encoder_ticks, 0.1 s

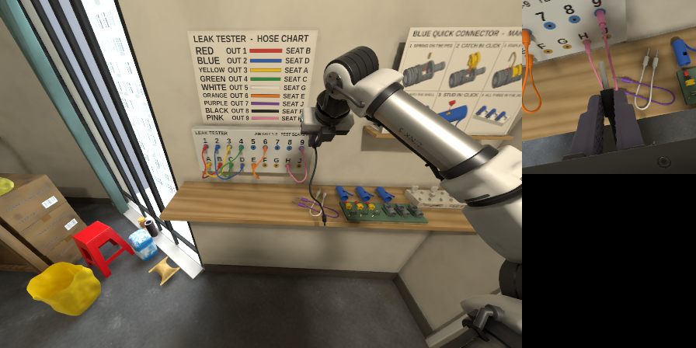R joints 83 110 -55 104 -83 86 36, 723 -188 1171, 61 -7 -79, -11 -99 0, 12. Torso joints 552. Base. Camera 259 -4 1365, 84 -5 -54, -6 -100 0
2991,3295,1419,3229,1101,3027,2453,12,552,0,0,2048

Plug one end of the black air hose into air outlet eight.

2991,3295,1419,3229,1102,3027,2453,0,552,0,2,2048
